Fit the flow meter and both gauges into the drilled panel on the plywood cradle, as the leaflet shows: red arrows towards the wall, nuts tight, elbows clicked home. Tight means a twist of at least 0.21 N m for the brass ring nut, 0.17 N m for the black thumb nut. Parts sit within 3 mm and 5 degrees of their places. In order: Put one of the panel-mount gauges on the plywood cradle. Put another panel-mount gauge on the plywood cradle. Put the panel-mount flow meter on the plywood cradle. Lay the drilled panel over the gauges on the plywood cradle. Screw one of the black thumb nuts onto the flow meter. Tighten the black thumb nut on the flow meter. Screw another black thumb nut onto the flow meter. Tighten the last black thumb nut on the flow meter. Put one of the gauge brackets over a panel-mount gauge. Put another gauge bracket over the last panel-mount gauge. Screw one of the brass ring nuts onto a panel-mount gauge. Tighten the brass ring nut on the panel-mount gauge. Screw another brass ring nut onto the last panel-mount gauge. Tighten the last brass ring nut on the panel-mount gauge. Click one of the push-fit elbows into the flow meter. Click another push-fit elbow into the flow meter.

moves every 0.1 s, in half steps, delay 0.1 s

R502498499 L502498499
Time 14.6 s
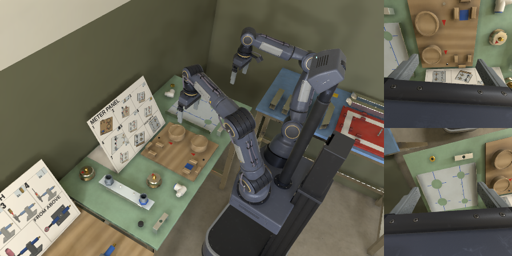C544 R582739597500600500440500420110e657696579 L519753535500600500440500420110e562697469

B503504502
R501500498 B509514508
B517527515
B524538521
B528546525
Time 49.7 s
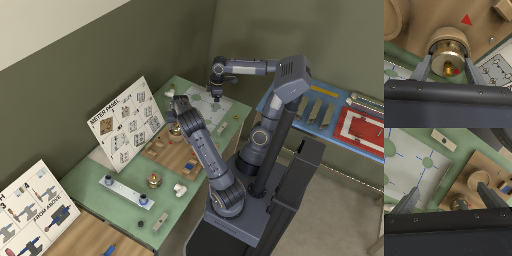C544 R552768577500600500510500400110e628696560 L510805564499598522400500498061e519712482

L503504497
L501504498
L500504500
L498504501
L496504501
L496504499
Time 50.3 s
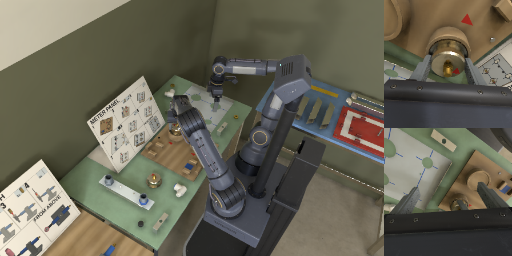C544 R553768577500600500510500400110e628696560 L510805564500598522400500498061e519712482

L494504502
hold
L491502505
hold
L490502507
L491502505502500501500
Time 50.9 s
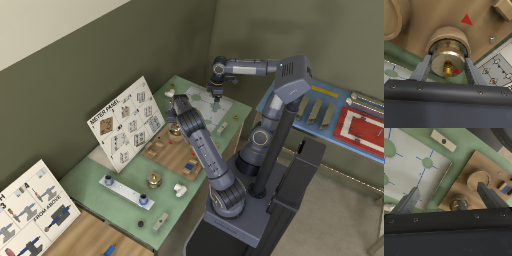C544 R553768577500600500510500400110e628696560 L510805564500598521400501498061e519713483

L493502504
hold
hold
L500498500500500500500
hold
hold
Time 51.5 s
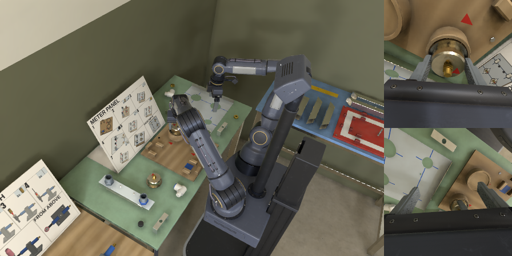C544 R552768577500600500510500400110e628696560 L510805564501598521400501499061e519713482

hold
L501498498
L501498498500500500500
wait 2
L501498498500500500521
hold
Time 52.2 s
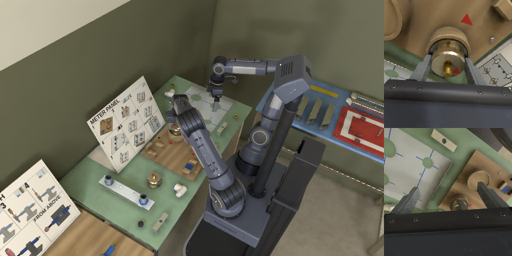C544 R552768577500600500510500400110e628696560 L510805564501598521400501499061e519712482

hold
hold
hold
hold
L499494498
L497478497502500501500
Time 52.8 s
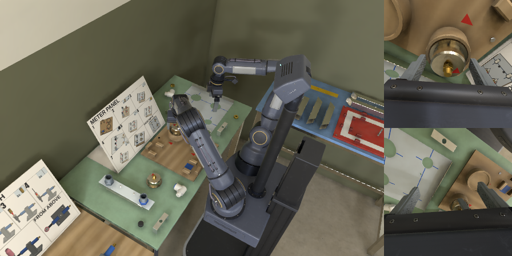C544 R553768577500600500510500400110e628696560 L510805564501598521400501499082e519712482

L493462490502498501500
L487458471500492500500
L480458448498486499500
L472460423497480497500
R498500492 L464462404494474495500
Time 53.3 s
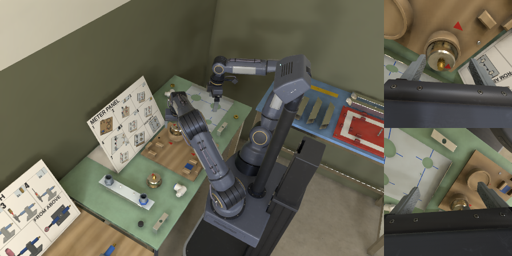C544 R553768577500600500510500400110e628696560 L505794554499598520401501489082e521706471

R484502474500498500500 L459468395494472494500
R466504450500496500500 L458472391494472494500
R446510427500494500500 L455476388493472496500
R434516409500492500478 L456480390493472496500
R430522400500492500500 L455482388493472496500
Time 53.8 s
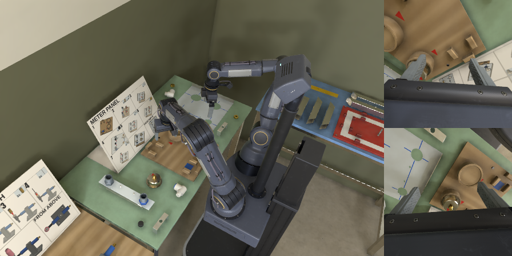C544 R542770563501600500514500401110e618696564 L493787526499599515407504463082e525700451

R429524398501492502500 L455484388494470495500
R428526401501492502500 L456486390495470497500
R427526399500492500500 L455488388493472498500
R428528403498492501500 L454490391493472498500
R430530402499492502500 L454490391493472498500
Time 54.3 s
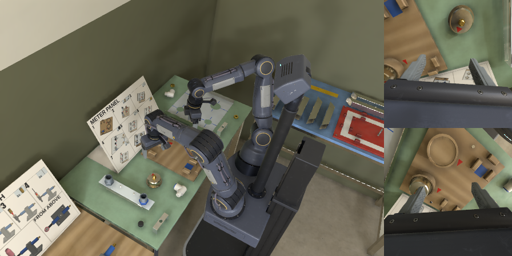C544 R522778536501600500521500402088e592698564 L481784496499600509420505440082e531698437

R431532404501492502500 L456490392493472498500
R431534404501492502500 L456492390493470498500
R431538404499492502500 L455494388493470498500
R431540404499492502500 L456494390494472500500
R431544406499492502500 L458494398492474500500
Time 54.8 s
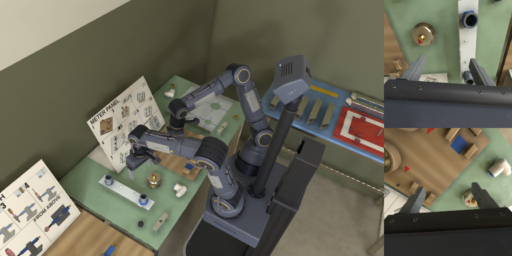C544 R505786513501600500527500404088e571704555 L470782470499600504437503422082e534697431

R432548408501490502500 L460496405494474500500
R437552417500492500500 L471498427496480499500
R444552427498492501500 L483498453496488501500
R458546446499494502500 L494496479496494501500
R476532470 L501496496
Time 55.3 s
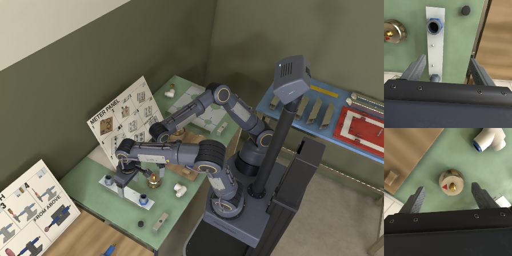C544 R488801489501600500535500406088e548721535 L461782450499600500452499412082e533698429

R490516486 L502498501
R499504496
hold
hold
hold
hold
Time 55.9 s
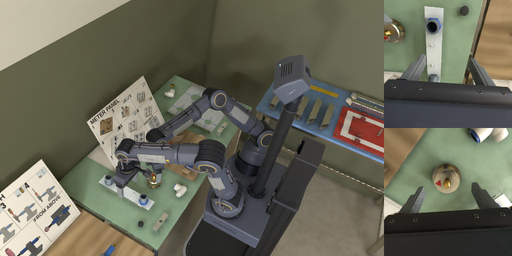C544 R486803487500600500535500406088e547723533 L461782450499600499452499412082e533698430

R503498503 L505498503
L506498505
R503498503
hold
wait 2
R500516500500498500500
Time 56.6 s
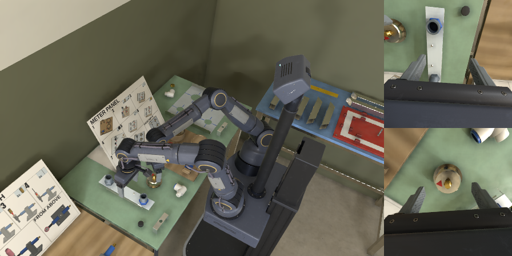C544 R486803488500600500535500406088e547723533 L461782451499600499452499412082e533698430

R498536501
R498550501500498500500
R500550500
R502548501
R502538501
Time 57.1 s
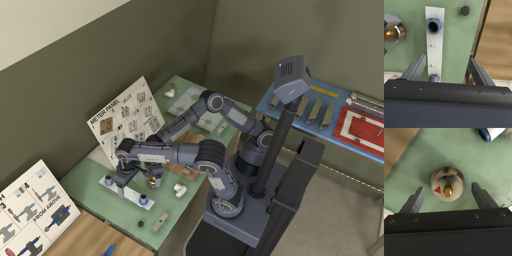C544 R485815488500600500536500407088e543727532 L461782451499600499452499412082e533698430

R502522501
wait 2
R502498501500500500460
R502498501500500500460
R502498499500500500460
hold
